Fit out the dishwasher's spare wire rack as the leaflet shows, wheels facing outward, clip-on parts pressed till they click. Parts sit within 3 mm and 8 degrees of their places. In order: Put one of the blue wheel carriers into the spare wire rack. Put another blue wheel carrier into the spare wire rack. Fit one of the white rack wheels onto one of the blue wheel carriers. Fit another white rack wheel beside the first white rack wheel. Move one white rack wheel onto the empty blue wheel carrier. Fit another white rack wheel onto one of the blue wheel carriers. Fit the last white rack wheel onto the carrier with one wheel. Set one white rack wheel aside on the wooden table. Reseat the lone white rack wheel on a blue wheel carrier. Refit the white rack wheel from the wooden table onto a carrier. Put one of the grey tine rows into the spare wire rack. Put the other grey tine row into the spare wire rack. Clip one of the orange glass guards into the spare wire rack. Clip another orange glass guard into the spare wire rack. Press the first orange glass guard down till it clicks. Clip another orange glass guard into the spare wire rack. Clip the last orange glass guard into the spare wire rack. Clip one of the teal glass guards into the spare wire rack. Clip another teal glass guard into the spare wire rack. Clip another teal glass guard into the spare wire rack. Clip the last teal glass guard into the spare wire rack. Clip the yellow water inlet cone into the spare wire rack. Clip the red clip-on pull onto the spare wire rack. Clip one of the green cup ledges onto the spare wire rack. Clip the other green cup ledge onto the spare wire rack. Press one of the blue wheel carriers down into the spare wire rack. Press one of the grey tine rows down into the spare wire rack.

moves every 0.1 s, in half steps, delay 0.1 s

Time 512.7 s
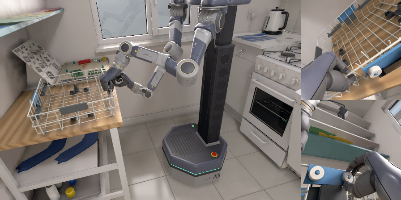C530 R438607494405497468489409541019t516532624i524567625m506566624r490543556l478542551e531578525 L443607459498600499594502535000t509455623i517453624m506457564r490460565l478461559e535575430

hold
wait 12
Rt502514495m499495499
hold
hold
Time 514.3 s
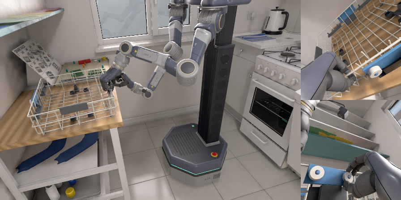C530 R438607494405497468488409541019t516532623i524567625m506566625r490543556l478542551e531578525 L443607459498600499594502535000t509455623i517453624m506457564r490460565l478461559e535575430

hold
hold
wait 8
Rt500513496i499491498m501494498
hold
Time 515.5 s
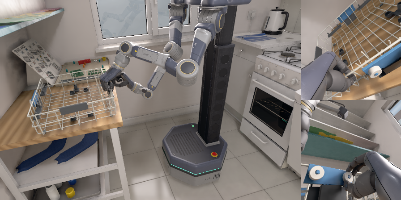C530 R438607494405497468488409541019t516533623i524568625m505567625r490543556l478542551e531578525 L443607459498600499594502535000t509455623i517453624m506457564r490460565l478461559e535575430

hold
hold
hold
hold
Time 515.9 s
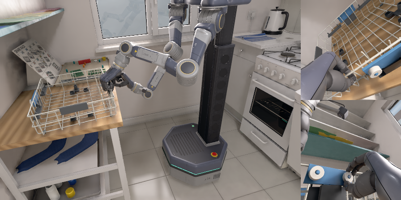C530 R438607494405497468488409541019t515532623i524567626m507567625r490543556l478542551e531578525 L443607459498600499594502535000t509455623i517453624m506457564r490460565l478461559e535575430

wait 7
Rt502513496
hold
hold
hold
hold
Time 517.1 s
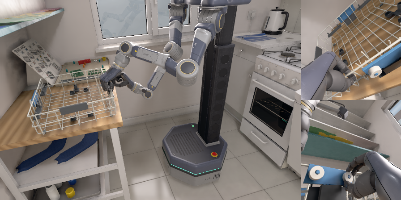C530 R438607494405497468489409541019t515532623i524567626m507567625r490543556l478542551e531578525 L443607459498600499594502535000t509455623i517453624m506457564r490460565l478461559e535575430

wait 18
R496500498
R494500499
R492500498
R492502498
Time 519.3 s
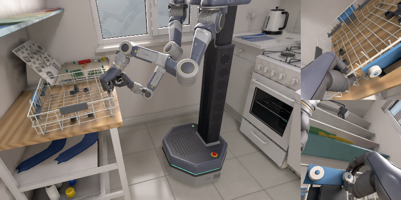C530 R437607494405497468489409541019t516532623i524567626m507567625r490543556l478542551e531578525 L443607459498600499594502535000t509455623i517453624m506457564r490460565l478461559e535575430

Rt503513496
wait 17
Rt503512496i498490497m499493497
hold
hold
hold
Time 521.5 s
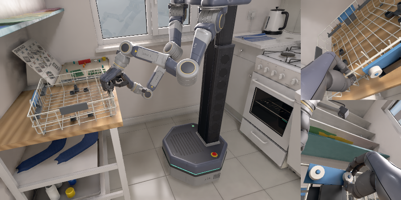C530 R437607494405497467489409540019t516532623i524567625m506566625r490543556l478542551e531578525 L443607459498600499594502535000t509455623i517453624m506457564r490460565l478461559e535575430

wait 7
R492502498
R490502497
R488502497
R488500497
R487500496 Lm500500510r500500501
hold
hold
hold
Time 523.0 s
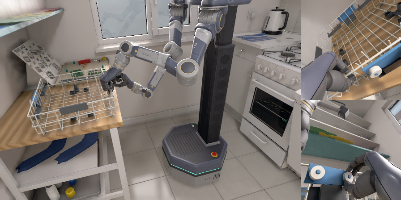C530 R437607494406498467488409540019t515532623i524567625m506566625r490543556l478542551e531578525 L443607459498600499594502535000t509455623i517453624m506457565r490460566l478461560e535575430

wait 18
R490500497
R494500499
R497502501t502511497
R502502501
hold
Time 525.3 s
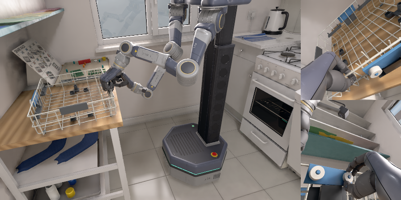C530 R437607494406498467488409540019t516532623i523567625m506566624r490543556l478542551e531578525 L443607459498600499594502535000t509455623i517453624m506457564r490460565l478461559e535576430

hold
hold
hold
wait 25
R501502503
